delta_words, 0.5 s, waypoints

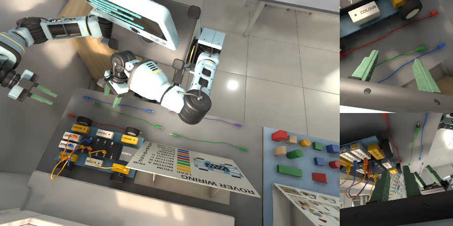R -454 669 339, 69 71 -17, 25 0 97, 25. L -231 716 366, -40 86 -32, -62 0 79, 65. Base. Camera 1565, 4 92 39, 100 -5 0

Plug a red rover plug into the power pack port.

R left 15 down 96 tipaway 0 L right 0 B500500500
